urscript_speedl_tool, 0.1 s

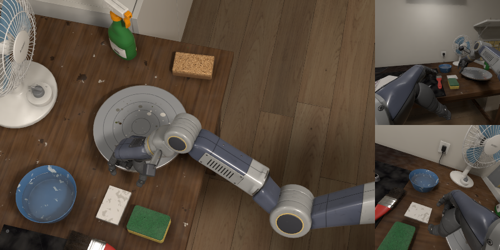R -185 1382 546, -16 94 -30, -90 -2 43, 35, tips 15 13 125, 15 83 127, 6 44 73, -10 40 64, -21 39 58. L 70 1285 251, -27 69 67, 91 41 -6, 96, tips 15 12 123, 21 -106 124, 4 -106 125, -13 -107 122, -28 -104 102. Camera 1471, -2 90 44, 100 3 0

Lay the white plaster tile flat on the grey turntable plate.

speedl(in_tool([0.048, 0.067, 0.110, 0.15, -0.16, -0.33]), a=5) # right
rq_move(123) # right
set_thumb([0.000, 0.000, 0.000]) # right
set_index([0.000, 0.000, 0.000]) # right
set_middle([0.000, 0.000, 0.000]) # right
set_ring([0.000, 0.000, 0.000]) # right
set_little([0.000, 0.000, 0.000]) # right
speedl(in_tool([0.000, 0.000, 0.000, 0.00, 0.00, 0.00]), a=5) # left
rq_move(0) # left
set_thumb([0.000, 0.000, 0.000]) # left
set_index([0.000, 0.000, 0.000]) # left
set_middle([0.000, 0.000, 0.000]) # left
set_ring([0.000, 0.000, 0.000]) # left
set_little([0.000, 0.000, 0.000]) # left
